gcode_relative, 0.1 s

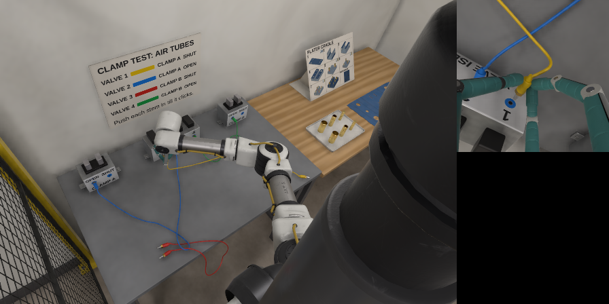R 719 -218 930, 26 1 -97, -5 100 0, 6, tips 0 -20 198, 3 2 199, -5 1 200. Base. Camera -12 76 1955, 47 -42 -78, -59 -81 8

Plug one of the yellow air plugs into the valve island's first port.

G91 G1 X2.0 Y0.2 Z-1.9 A0.0 B0.0 C0.0 S11.6
M100 (thumb) 0.0 -2.0 0.0
M100 (index) 2.0 1.0 1.0
M100 (middle) -3.0 1.0 1.0
